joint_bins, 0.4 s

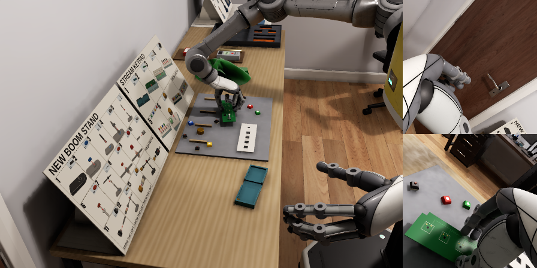R joints 80 48 -113 57 -55 94 10, 579 -328 50, -5 -1 -100, -100 -6 5, 31, tips 14 24 134, 26 70 136, 7 73 136, -12 46 60. L joints -12 42 58 136 -117 70 -88, 439 466 388, 84 -51 -20, -50 -86 10, 104, tips 9 10 133, 25 -112 135, 6 -113 135, -11 -113 131. Torso joints 692. Base. Camera 558 898 794, 9 -81 -58, -100 -8 -3

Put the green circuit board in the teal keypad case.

137 128 128 142 119 129 122 41 128 128 128 128 128 128 128 128 128 128 128 128 128 128 128 128 128 128 128 255 128 128 128 128 128 128 128 128 128 128 128 128 128 128 128 128
